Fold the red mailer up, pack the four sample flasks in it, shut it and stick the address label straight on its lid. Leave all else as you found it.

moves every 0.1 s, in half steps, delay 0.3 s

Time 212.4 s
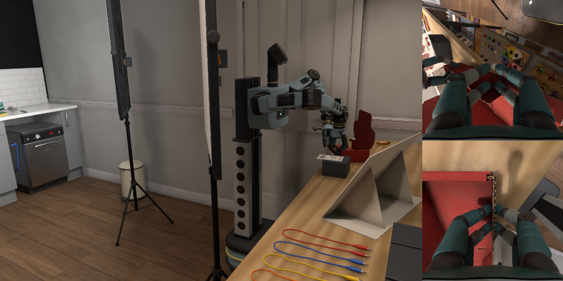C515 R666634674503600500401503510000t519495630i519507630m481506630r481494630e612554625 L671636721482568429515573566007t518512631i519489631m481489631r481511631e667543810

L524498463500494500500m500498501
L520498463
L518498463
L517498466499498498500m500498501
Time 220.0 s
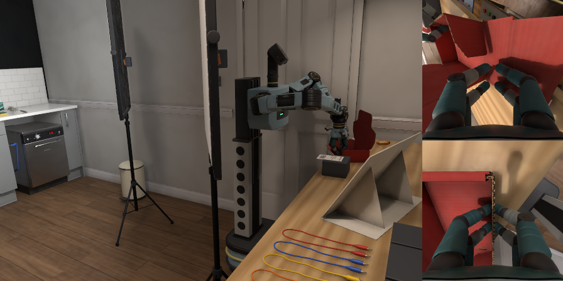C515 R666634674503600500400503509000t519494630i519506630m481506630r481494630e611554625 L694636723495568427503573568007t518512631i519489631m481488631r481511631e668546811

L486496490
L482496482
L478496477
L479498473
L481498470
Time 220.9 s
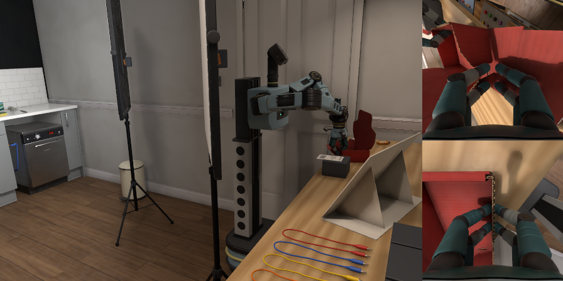C515 R666634674503600500400503509000t519494630i519506630m481506630r481494630e611554625 L691636719495568427503573568007t518512631i519489631m481488631r481511631e669545808

L492498459
L492498461
L493498464
L496498466m500499501
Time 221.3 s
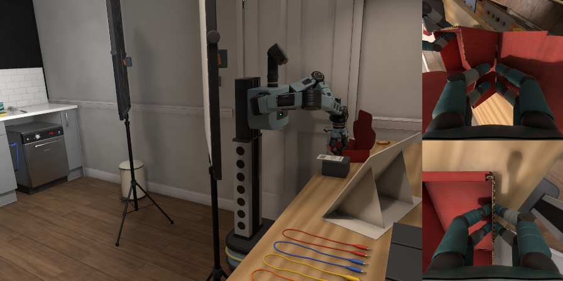C515 R666634674503600500400503509000t519494630i519506630m481506630r481494630e611554625 L689636712495568427503573568007t518512631i519489631m481489631r481511631e673545804

L497498470
L496498472
hold
L495498491m500498501
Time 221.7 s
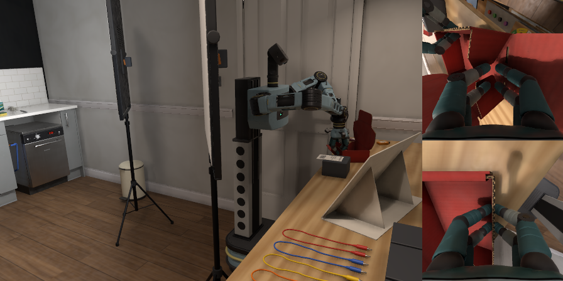C515 R666634674503600500400503509000t519494630i519506630m481506630r481494630e611554625 L688636706495568427503573568007t518512631i519489631m481489631r481511631e676546799

hold
hold
hold
L498498515
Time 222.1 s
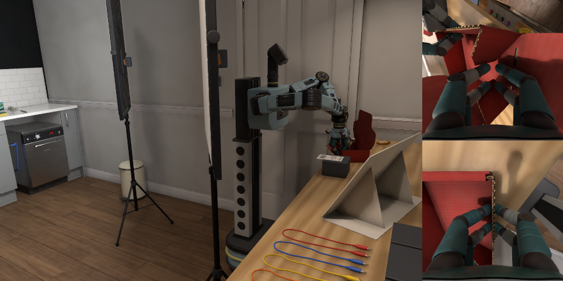C515 R666634674503600500400503509000t519494630i519506630m481506630r481494630e611554625 L688636702495568427503573568007t518512631i519489631m481489631r481511631e678546796

L501498531i500499500
L501498546m500499500
L501498552
L499496559
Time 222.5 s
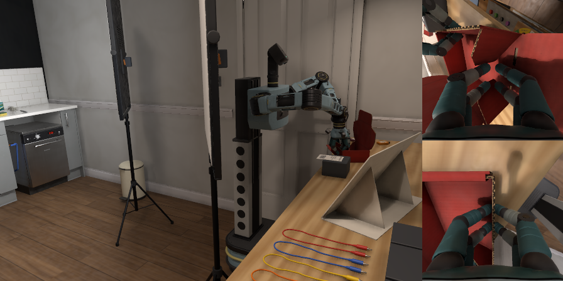C515 R666634674503600500400503509000t519494630i519506630m481506630r481494630e611554625 L688636703495568427503573568007t518512631i519488631m481488632r481511631e677546797

L498496563498500499500
Rr500532475 L493492565496500499500i500501500
L486490565494502500500
L477488561492502500500m500500499
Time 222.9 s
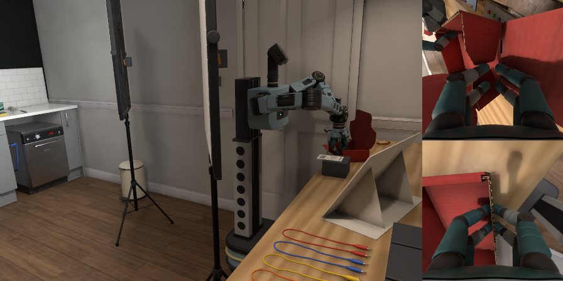C515 R666634674503600500400503508000t518493630i519506630m481508631r481496630e611554625 L689635714496568426503574567008t518512631i519488631m481488631r481511631e671545806

L468488558490500501500
L457488559488500502500m500501500
L449486559486500502500
L443486559484502503500
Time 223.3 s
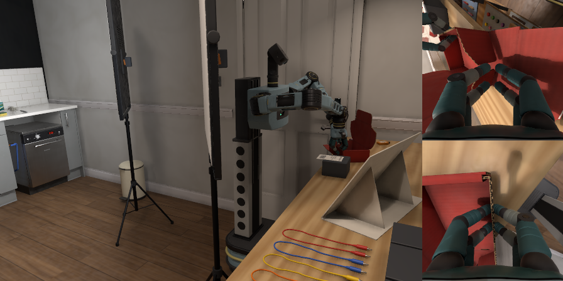C515 R666634674503600500400503508000t518494630i519506630m481508630r481495630e611554625 L687634723496565424503576564007t518512631i519489631m481488631r481511631e665546813

L440488556484500501500
L434498551482500501500
L431512548480500502500
L429532543478500503500
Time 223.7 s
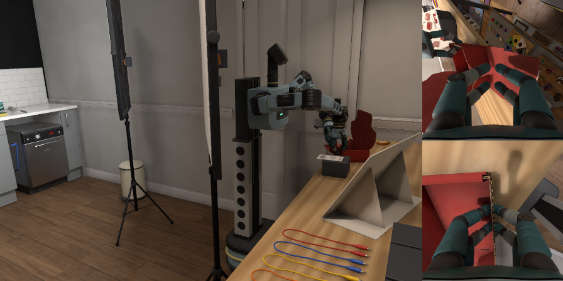C515 R666634674503600500400503509000t518494630i519506630m481508630r481495630e611554625 L679632733495558419503581558007t518512631i519489631m481488631r481511631e655544820

L434546537475500501500
L451558525477500501500
L469566516482500501500
L485574507486502502500
